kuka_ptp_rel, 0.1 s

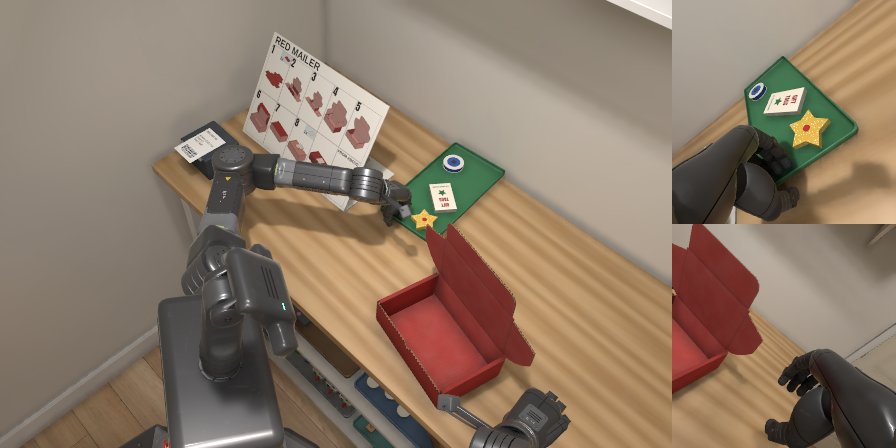R joints 81 49 -35 116 72 -86 24, 513 -181 1031, 20 12 -97, 83 50 23, 44, tips 15 17 124, 21 77 125, 4 76 125, -12 77 121, -27 79 110. L joints 61 76 -52 108 49 -76 65, 510 451 819, 0 0 -100, -84 -54 0, 24, tips 15 -27 124, 21 -66 125, 4 -66 125, -13 -67 122, -28 -69 110. Torso joints 181. Base. Camera 122 -486 2045, 15 61 -78, 97 -25 -1

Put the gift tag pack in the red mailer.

R: GRIP(43.4)
L: PTP_REL {A1 0.08, A2 -0.13, A3 0.02, A4 -0.25, A5 0.01, A6 0.01, A7 -0.18}
L: GRIP(14.9)
L: SET_thumb({thumb_x 0.0, thumb_y -1.5, thumb_z 0.0})
L: SET_index({index_x 0.0, index_y 2.2, index_z -0.1})
L: SET_middle({middle_x 0.0, middle_y 2.0, middle_z 0.0})
L: SET_ring({ring_x 0.0, ring_y 2.0, ring_z 0.0})
L: SET_little({little_x 0.0, little_y 2.0, little_z 0.0})
